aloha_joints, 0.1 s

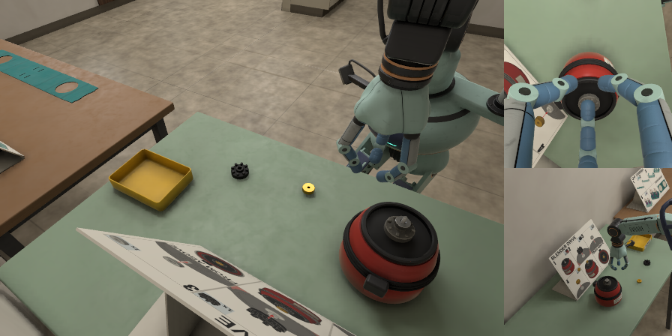R joints -26 20 82 -5 69 -119, 468 221 197, 0 0 -100, -83 56 0, 28, tips 0 -22 146, 19 11 147, -19 11 147. Torso joints 235. Camera 804 402 537, -37 -60 -71, -83 56 -4
[-0.452, 0.350, 1.439, -0.083, 1.204, -2.075, 0.19, 0.000, -0.022, 0.146, 0.019, 0.011, 0.147, -0.019, 0.011, 0.147, 0.235]

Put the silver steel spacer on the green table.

[-0.514, 0.402, 1.359, -0.091, 1.237, -2.049, 0.19, 0.000, -0.022, 0.147, 0.019, 0.011, 0.147, -0.019, 0.011, 0.147, 0.235]
